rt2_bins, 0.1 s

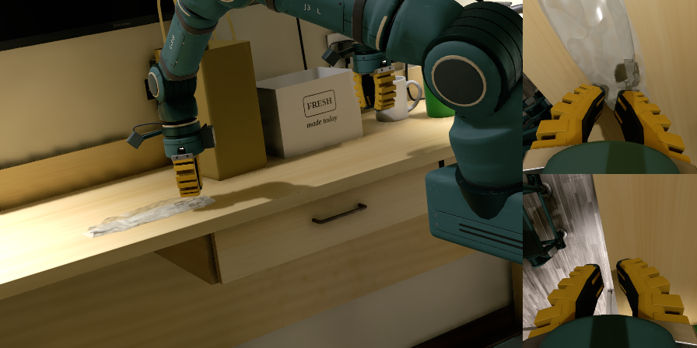R 560 -30 122, 0 0 -100, 100 0 0, 18. L 639 340 39, -1 0 -100, 84 -55 0, 14. Camera -754 952 444, 85 -46 -26, -50 -85 -14

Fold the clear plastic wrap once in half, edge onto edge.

0 128 128 128 128 128 128 208 128 128 122 129 128 123 220
